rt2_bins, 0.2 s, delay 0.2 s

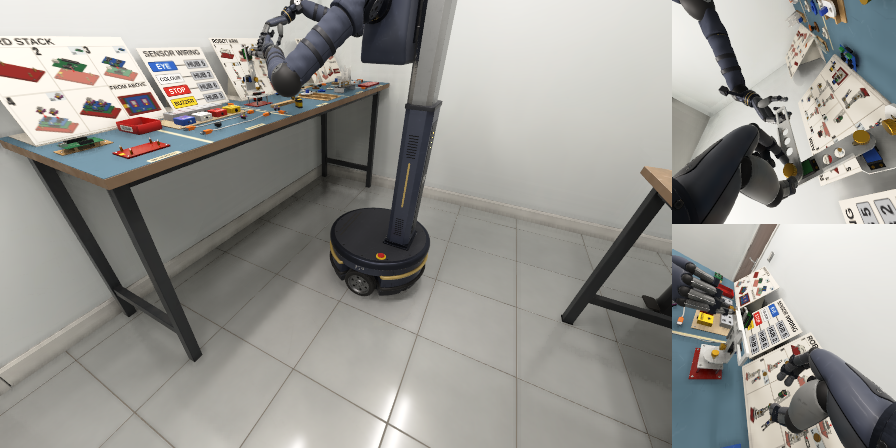R 702 -100 1092, 14 21 -97, 55 80 25, 33, tips 15 23 124, 24 71 125, 6 71 125, -10 40 66, -22 39 59. L 630 108 1072, 100 0 0, 0 97 -24, 10, tips 16 -27 124, 16 -61 124, 6 -43 74, -10 -40 66, -21 -39 59. Base. Camera -370 1203 1127, 39 -73 -55, -88 -48 2

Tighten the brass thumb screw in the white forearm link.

0 128 128 128 128 128 128 167 128 128 128 128 128 128 128 128 128 128 128 128 128 128 128 128 129 127 202 128 127 255 128 128 128 127 128 128 128 128 126 128 128 126 128 128 127 128 128 128
